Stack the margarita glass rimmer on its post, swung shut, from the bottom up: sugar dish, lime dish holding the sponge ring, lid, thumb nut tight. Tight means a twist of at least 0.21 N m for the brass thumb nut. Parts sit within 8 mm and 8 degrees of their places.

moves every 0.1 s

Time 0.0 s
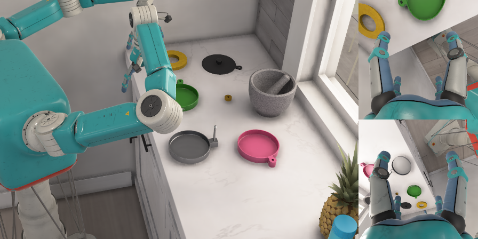C541 R484732558500600500444500583126t500427623i572500623m500572623r428500623e496706493 L477762662500600500556500417126t500573623i573500623m500427623r427500623e407725669

R499499499 L499498499
L499498499 B500500498
B501500493
B502500485
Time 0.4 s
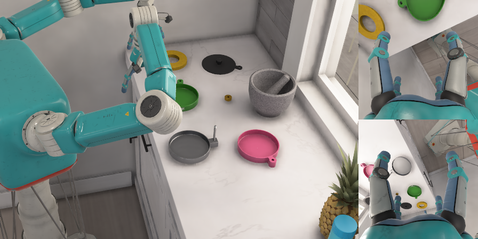C541 R484732557499600500445500583126t500427623i572500623m500572623r428500623e496706492 L478762662500600500555500417126t500573623i573500623m500427623r427500623e408725669

B502500476
B503499468
L499498498 B504498463
B504496458
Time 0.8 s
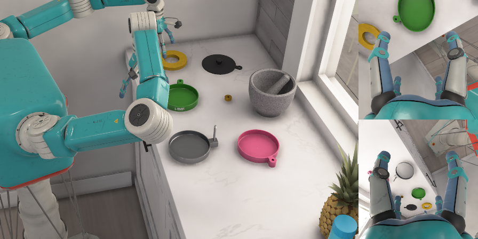C541 R484732548500600500453500588126t500427623i572500623m500572623r428500623e491706484 L489762653500600500547500411126t500573623i573500623m500427623r427500623e418725668

R501499500 B505495452
B506493446
L500498498 B506491445
B506489444
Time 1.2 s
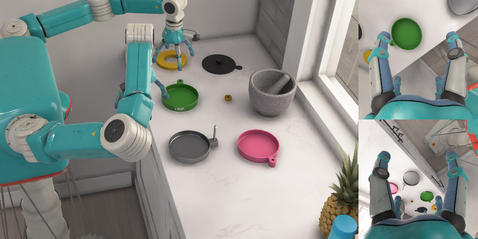C541 R482732533499600500470500595126t500427623i572500623m500572623r428500623e478706469 L506762634500600500530500405126t500573623i573500623m500427623r427500623e438725662

B507486439
R499498499 B507484436
B507481437
B508478435
